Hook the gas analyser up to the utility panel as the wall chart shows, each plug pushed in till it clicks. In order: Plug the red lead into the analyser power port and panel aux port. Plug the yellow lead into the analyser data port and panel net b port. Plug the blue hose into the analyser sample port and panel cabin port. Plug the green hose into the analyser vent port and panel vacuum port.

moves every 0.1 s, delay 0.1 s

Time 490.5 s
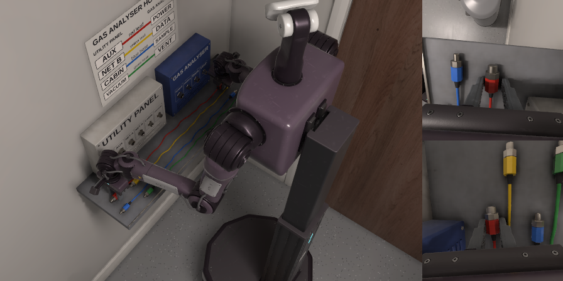C555 R520888590498595530582519446021e591823517 L421889455496600495420500561031e503824418

L501500500493500505500
L501500500494500504500
L501500499496500503500
L501500499498500502500
hold
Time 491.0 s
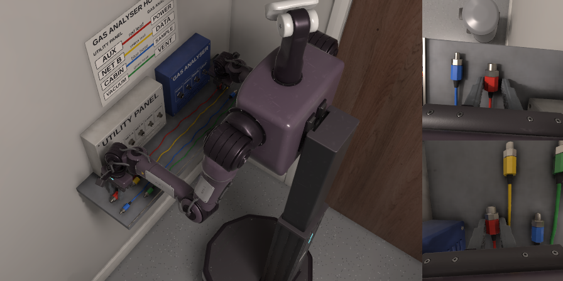C555 R520888590498595530582519446021e591823517 L421889455486597482420500561031e499823411

hold
hold
L501499499500499500500
L501499497
L500498497500499500500
L500498498
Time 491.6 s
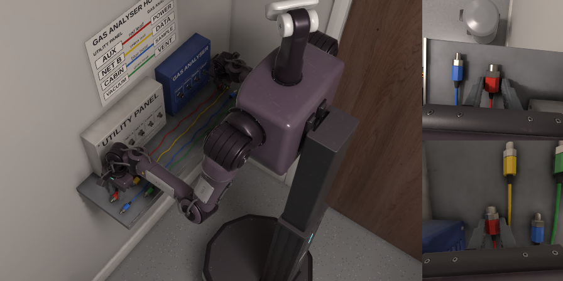C555 R520888590498595530582519446021e591823517 L421889454485597481420500560031e499823410

L500499499500499500500
hold
L501499499500500500469
hold
hold
hold
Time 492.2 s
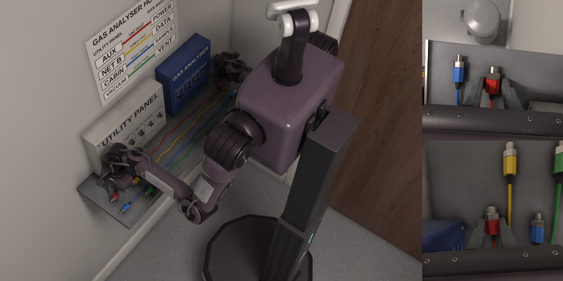C555 R520888590498595530582519446021e591823517 L421889454486597481419500559031e499823410

hold
hold
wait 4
R501499499 L501498500
R501497498500500499500 L502496500
R502492498 L502493499500501500500
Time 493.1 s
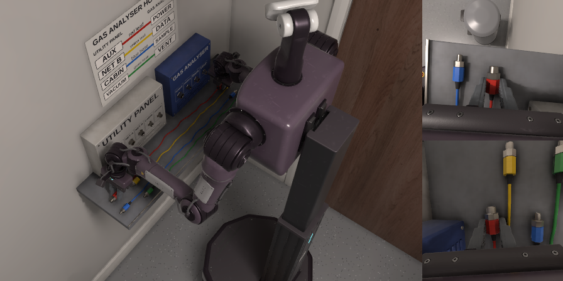C555 R520888590498596530582518446021e591823517 L421888454486597481419500559021e499823410

R502487497500499499500 L503490499
R503484494500498499500 L504486500500502500500
R503483493500498498500 L504483500500503499500
R502483493499497498500 L504483501500504499500
R501483493499496498500 L505485502500505500500
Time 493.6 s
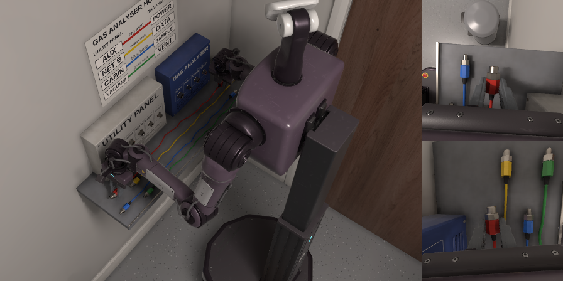C555 R521881588500596529584516448021e593823517 L422881454486597482422500562021e498823407

R500484492499494497500 L506485503500506500500
R499485491499492497500 L506485504500508500500
R497486491499491498500 L507486504500509500500
R495486489499490498500 L507486504500510500500
R494487488499489498500 L506487505500511500500
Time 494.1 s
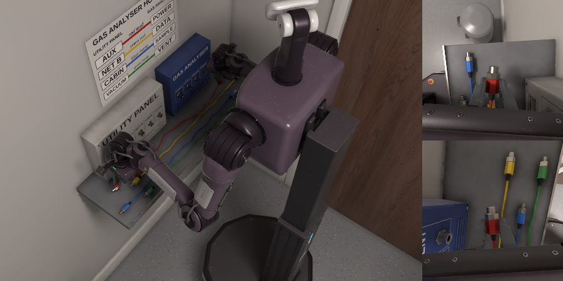C555 R520873583500596527591511461021e594823517 L426873457483597484432500573021e499822403

R494488487500487499500 L506489505500512500500
R494489487499487499500 L506490505500512500500
R494491487499487498500 L505490506500512500500
R493493487500488498500 L505492506500513500500
R493495487500488499500 L506493506501513500500
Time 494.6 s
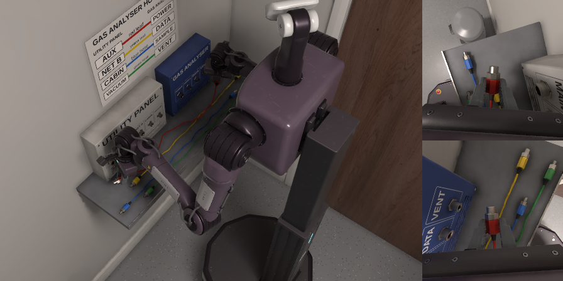C555 R516867577497597526598508484021e594824515 L428868460479597488451500587021e501822401

R493497487499488499500 L507495507500512500500
R493499488499489499500 L507496507500512500500
R492499488500489499500 L506498506500512500500
R492499487500489499500 L505499506500512500500
R492499487500489499500 L505499507500512500500
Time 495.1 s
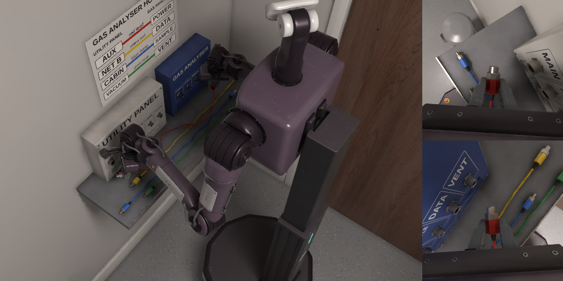C555 R511866570494597524600505506021e593824513 L432866464477597493473500596021e504823401

R492499488500489499500 L505498507500512500500
R492498488501489499500 L505498507500512500500
R492498487501489500500 L505499507501513500500
R492498487500488500500 L505500507501513500500
R492499487500488499500 L506500507500513500500
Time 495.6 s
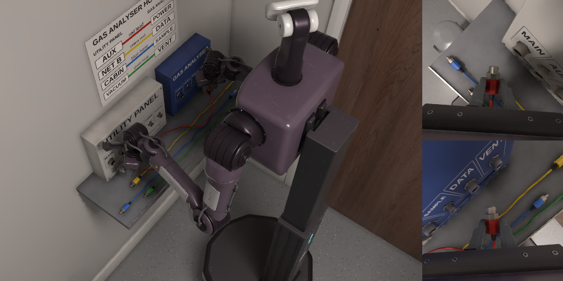C555 R506865563490597523596503528021e592824512 L434866468477597500497500600021e508824402

R491499487500489499500 L506499507500513500500
R492499487500489499500 L505499507500513500500
R492499486501488499500 L505499507500513500500
R492499487501489499500 L505498507500513500500
R492499487500489499500 L505498507500512500500
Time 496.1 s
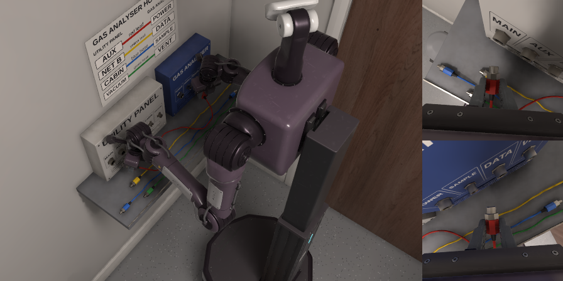C555 R500865556487597521586501551021e590824511 L437865473477597506525500597021e512825405

R492499488500488500500 L505499506500512500500
R492499489500488500500 L504500506500512500500
R492499489500489499500 L503499505500512500500
R491500492500489500500 L502500506500512500500
R491501495500489500500 L500501508500511500500
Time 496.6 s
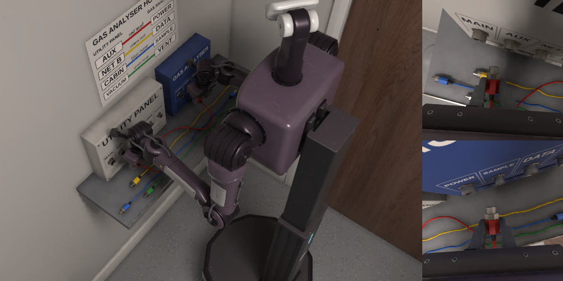C555 R494865550483597518573500569021e587825510 L439865476480597511547500588021e515825409

R491502496500491500500 L498502508500509500500
R491502498500492500500 L497502507500508500500
R493502499500494500500 L498501505500506500500
R494501498500495501500 L499500503500504500500
R497501498 L500500501500503500500
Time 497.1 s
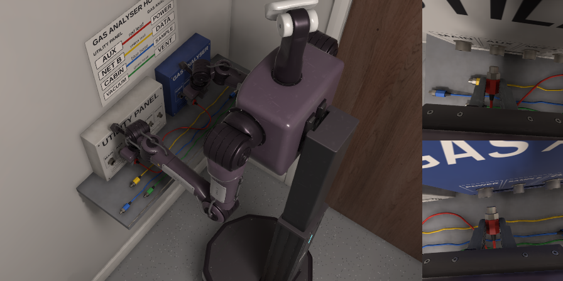C555 R490867550481597515563500578021e583825510 L437867480481597513558500581021e515825412

R499500499500498500500 L500500500501502500500
hold
L501499500
hold
hold
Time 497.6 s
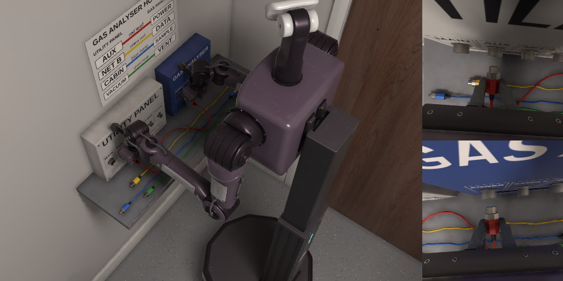C555 R489867549481597515560500580021e582825510 L437867480482597514560500580021e515825414

R500499500
L500499500
R499499501 L498499501499501500500
R498498501499500499500 L497499502
R498498501 L497499502
R499499501 L497499501
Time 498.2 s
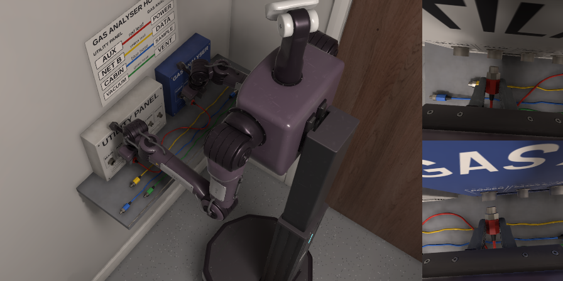C555 R488866550481597514561500580021e581824510 L436867481482597514561500579021e514825414

R499499502500500499500 L497498501500501501500
R499498502 L498498501
R499498500
L501499500
L501499500
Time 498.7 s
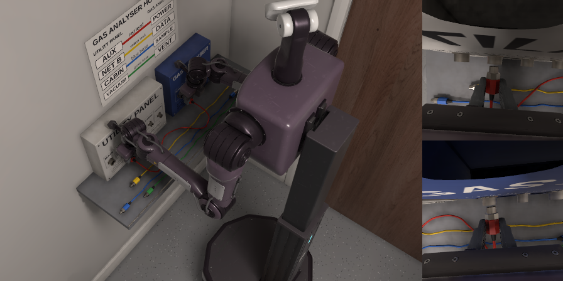C555 R487866551482597514561500580021e579824510 L434866482481597514562501579021e512825415

R501499500 L501499500
hold
hold
R500499499 L500499500
R500499499499500500500
R500499499 L500500500501500499500
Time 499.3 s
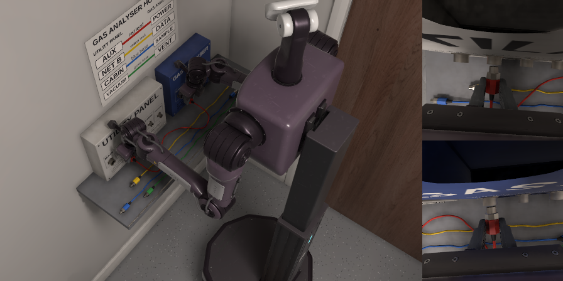C555 R487866551482598514561500580021e578824510 L434866482481597514562501579021e512825415

R499499499 L500500500
L500499501
R500499501 L499499501
R500499501 L498500501
R499500501 L498500501
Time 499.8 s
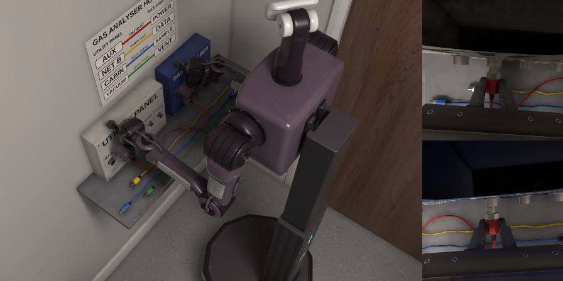C555 R486866551483598513561500580021e577824510 L433866483482597514562500579021e512825417

R498500501 L498500501
R497499501 L497500502
R497499502 L497500502
R497499502 L497500502
R496499502 L497500502
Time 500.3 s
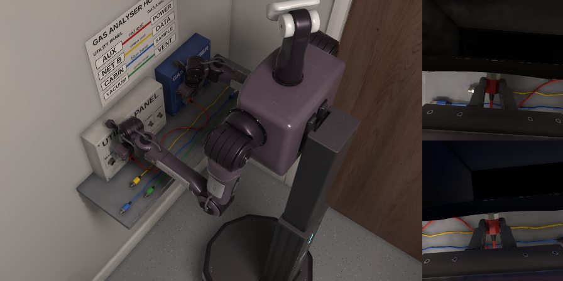C555 R485866552483598513561500580021e576824511 L433866483483597514562500579021e511825418

R496499502 L497500503
R496499502 L496500503
R495499503 L496500504
R494499503 L495500504
R494499503 L495500505
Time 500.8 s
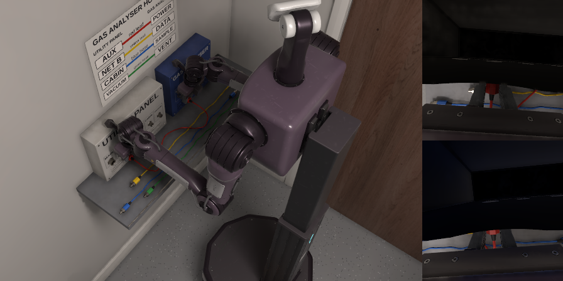C555 R485866552484598512561500580021e574823511 L432866483483598514562500579021e509824419

hold
hold
R494500503 L495500505
R493500504 L495500505501500502500
R493500504501500502500 L495501505
L495501504
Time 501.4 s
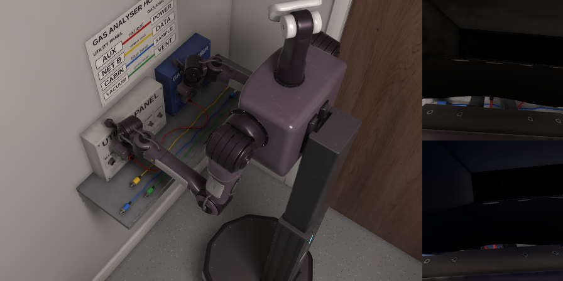C555 R484866552484598513561500579021e574823512 L432866484482598513561500579021e509824419

R495500503 L496500504502500501500
hold
R494500504501500502500 L495500505
L494500505
R493500505 L494500505501501502500
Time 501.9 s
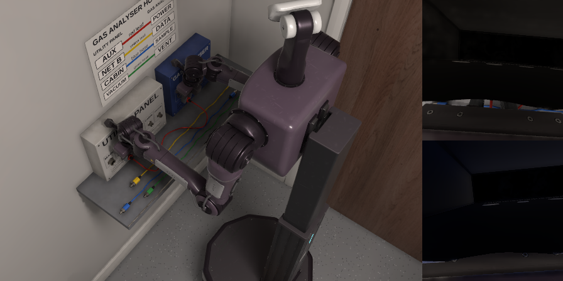C555 R484866553483598513561500580021e574823512 L431866484482597514561500579021e509824419

L493500506
hold
hold
R494499503 L495500505
R495499503 L496500504501500501500
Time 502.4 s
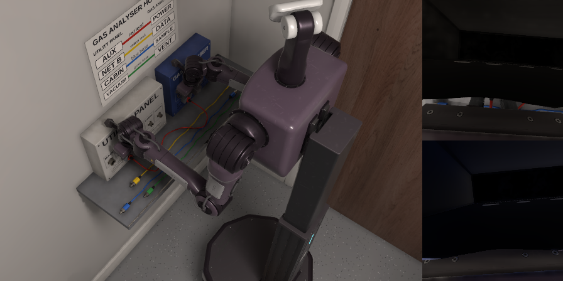C555 R484866553483598514561500580021e574823512 L431866484481597514561500579021e508824418

R496499502 L497500504
R497499501500500501500 L499500503
R498499501 L500500502501501500500
R500499500 L501500501
R501499500499500500500 L501500501500500500500
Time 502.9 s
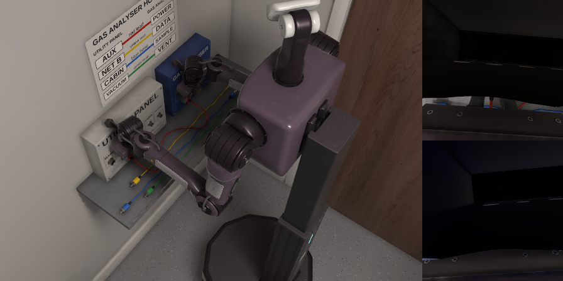C555 R484866553483598514561500580021e575823512 L431866484482597515561500579021e510825418

R502499499 L502499500
hold
hold
R502499500500500500515 L502499500500501499514
R502499500500500500512 L502499500500501499512
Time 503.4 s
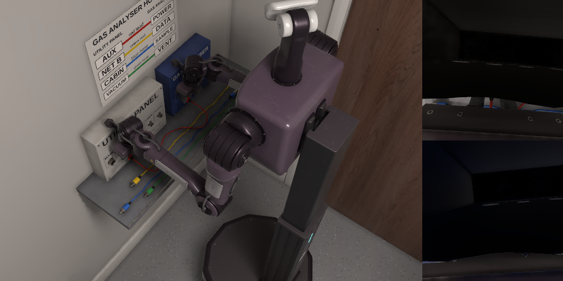C555 R484866553483598513561500579021e575824511 L431866484482597514561500579021e510825417

L502499500500500500500
hold
hold
R501500499
L501500500
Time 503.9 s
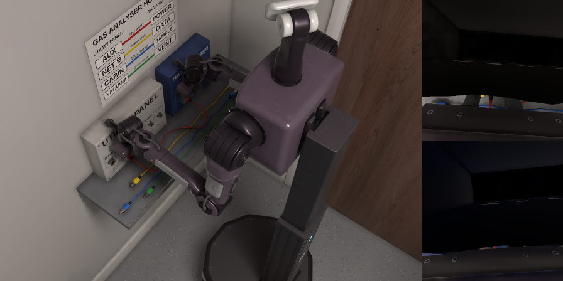C555 R484866553483598513561500579033e575824511 L432866484482597514561500579033e510825418

hold
hold
hold
R501497499 L501497499
R502494499 L502495499
R503490498 L503491498
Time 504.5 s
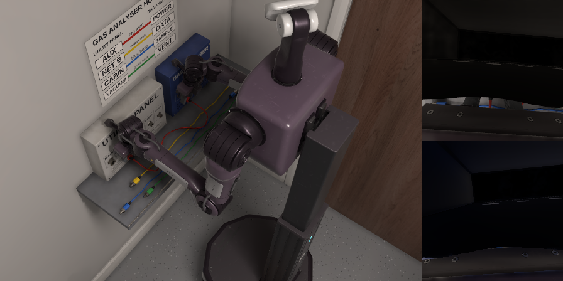C555 R484865552483598513561500579033e575824511 L432866484482597514561500579033e510825418

R504486497 L503488498
R504485497 L503486497
R505486497 L504485497
R508489500500503500500 L505488496500498500500
R511491503500506500500 L505493494500496500500
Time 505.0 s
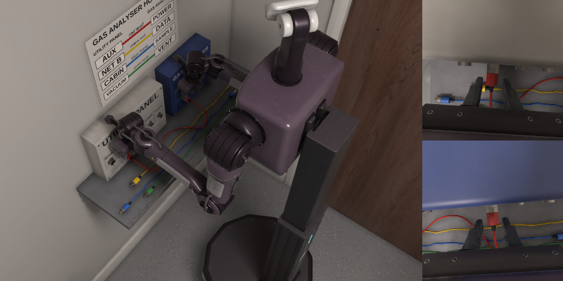C555 R486858551483598513561500579033e575824507 L433859483482597514561500579033e512825418

R514493506501509501500 L504495492499493499500
R517496508501512501500 L503494491499491498500
R519497511501514500500e508501502 L503494490500488498500
R520496514501515500500 L503496489499485498500
R519497515501515501500 L503497490499484498500
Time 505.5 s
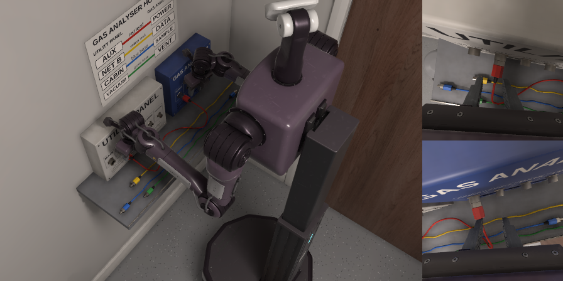C555 R494856555485597517575500566033e580825507 L435856479482598511549499587033e512825416

R517498514500515501500 L503497490499483498500
R516498513500514500500 L502498490499483498500
R515499512500513500500 L501498490499483498500e495499499
R514500513500513500500 L501499491499484497500
R514501514500513500500 L501499491500484497500
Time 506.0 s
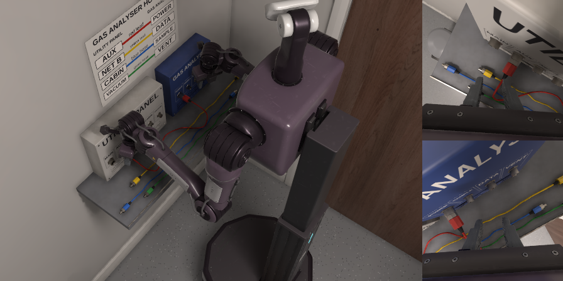C555 R503855563489597521590500543033e585825509 L435855473484599503518500598033e509825413

R514501513501512500500 L501499493500485497500
R515501512501512500500 L500499494500486497500
R514501511500513500500 L500500495500486496500
R513502512500513500500 L500501494501486496500
R513503513500513500500 L500501495501485496500
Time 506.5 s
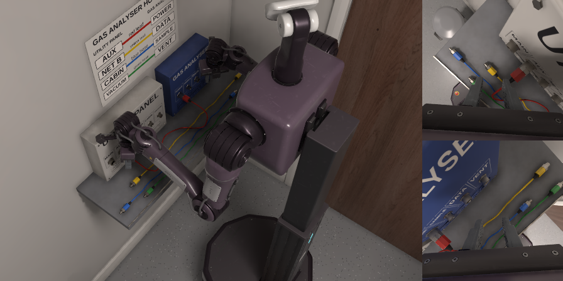C555 R511856570495597523598500519033e588824511 L435855470490600499488500599033e507824413

R512504512500512499500 L501501495501486496500
R508502507500507499500 L500500497501492497500e494499501
R503500501 Le491499495
Le489498492
L501500499500500500500e489498492
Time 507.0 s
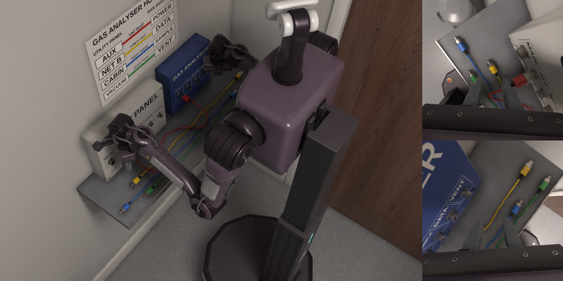C555 R516858575500597524600499503033e590824514 L435856468497600499470500595033e503824413

Le488498493
R503500501500502500495 L501500499500498500495e489498496
R507501507500506500500 L501501497501492498500
R511503513500511500500 L500502496502487496500
R513505515500512500505 L500502496503486495505
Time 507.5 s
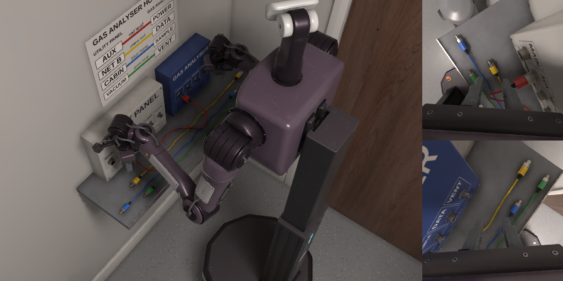C555 R517858576501597524600499499033e590824514 L435856468498600500464499593033e500823411

R513506515500512500500 L500502495503486495500
R512505515501512500500 L501503496503487495500
R512505514501512500500 L501503497503487495500
R511505514500511500500 L501504498503488496500
R511505514500511500500 L500505499503489496500
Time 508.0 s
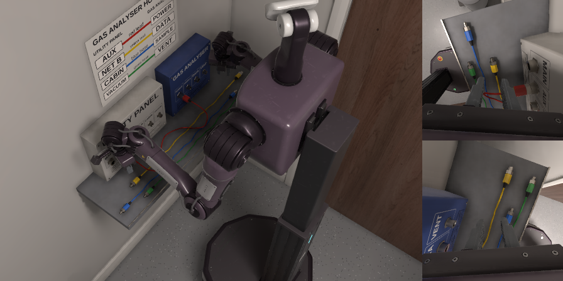C555 R524861584507597523597499475028e591823517 L434858466507600506441500581028e501823415

R511505513500511500500 L500506499503490496500
R512506513500510500500 L501508500503491497500
R512508513501510501500 L501512500503491497500
R512510513501511500500 L502517501504491497500
R512512513500511500500 L502519503504493497500
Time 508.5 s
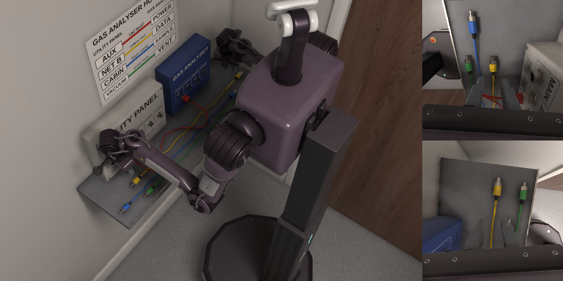C555 R531866593511597521589500454028e591822521 L434864466513598515425500566028e505824421

R512514514500510500500 L503520503503495498500
R511516513500509500500 L503520503501497499500
R510516512500506500500 L503520503500498500500
R508516509501503500500 L503518504
R506516506 L503516503
